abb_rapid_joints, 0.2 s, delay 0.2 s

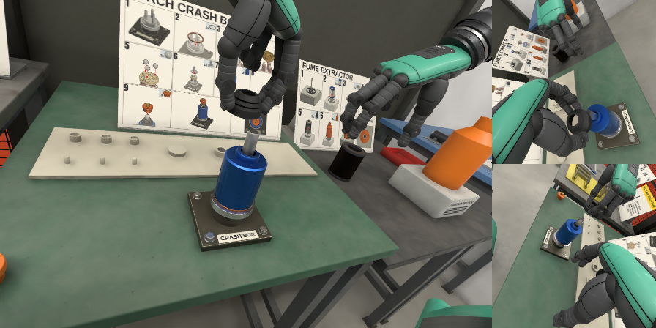R joints 95 108 -33 97 137 -105 -48, 354 -454 182, 0 0 -100, 51 86 0, 85, tips 15 -4 125, 24 97 126, 6 97 125, -10 41 66, -21 39 59. L joints 142 -11 -76 59 121 -75 -16, 446 -252 196, 0 0 -100, 5 100 0, 34, tips 16 -21 124, 24 -70 125, 6 -71 125, -10 -43 55, -22 -42 51. Torso joints 63. Base. Head -42 14. Camera 252 -63 272, 56 -65 -51, -61 -74 27
T_ROB_R: MoveAbsJ [94.6,108.4,-33.5,97.0,136.7,-105.4,-47.9], vmax, fine, tool0;
T_ROB_R: g_MoveTo 85.4;
T_ROB_R: Set_thumb [14.6,-3.6,124.6];
T_ROB_R: Set_index [23.8,96.6,125.6];
T_ROB_R: Set_middle [6.2,97.0,125.0];
T_ROB_R: Set_ring [-10.1,40.5,65.6];
T_ROB_R: Set_little [-21.0,39.4,59.1];
T_ROB_L: MoveAbsJ [141.7,-10.6,-75.9,58.6,120.7,-75.3,-16.1], vmax, fine, tool0;
T_ROB_L: g_MoveTo 34.1;
T_ROB_L: Set_thumb [15.5,-21.2,124.1];
T_ROB_L: Set_index [24.0,-70.0,125.1];
T_ROB_L: Set_middle [6.3,-70.6,124.8];
T_ROB_L: Set_ring [-10.4,-43.3,55.5];
T_ROB_L: Set_little [-21.9,-41.9,50.6];
Set_torso [62.6];
Set_base [0.0,0.0,0.0];
Set_head [-42.0,13.9];

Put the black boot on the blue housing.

T_ROB_R: MoveAbsJ [94.6,108.2,-33.0,96.8,136.7,-105.7,-47.7], vmax, fine, tool0;
T_ROB_R: Set_thumb [14.6,-3.2,124.6];
T_ROB_R: Set_index [23.4,95.9,125.5];
T_ROB_R: Set_middle [6.1,97.1,125.9];
T_ROB_R: Set_little [-20.7,39.5,58.9];
T_ROB_L: MoveAbsJ [143.9,-12.4,-80.2,59.0,124.4,-71.0,-15.6], vmax, fine, tool0;
T_ROB_L: g_MoveTo 19.5;
T_ROB_L: Set_thumb [16.2,-37.4,120.6];
T_ROB_L: Set_index [22.6,-60.8,123.3];
T_ROB_L: Set_middle [6.1,-62.1,122.1];
T_ROB_L: Set_ring [-10.6,-43.7,55.3];
T_ROB_L: Set_little [-21.5,-41.9,50.5];
Set_torso [61.1];
Set_base [0.2,0.0,0.0];
